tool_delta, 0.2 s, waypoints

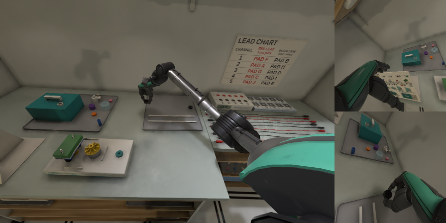R -89 384 557, -1 100 1, -81 -1 59, 13, tips 15 25 124, 15 63 126, 7 44 66, -10 42 59, -21 40 53. L -518 57 228, 0 100 -1, 51 0 -86, 96, tips 15 12 123, 21 -106 124, 4 -106 125, -13 -107 122, -28 -104 102. Base. Head -31 33. Camera 1308, 4 63 77, 100 -6 0

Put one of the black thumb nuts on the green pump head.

R615517472501501474487t501511498i502490497m500501498r500501498l500501498 L500500500500500501500 B500500500
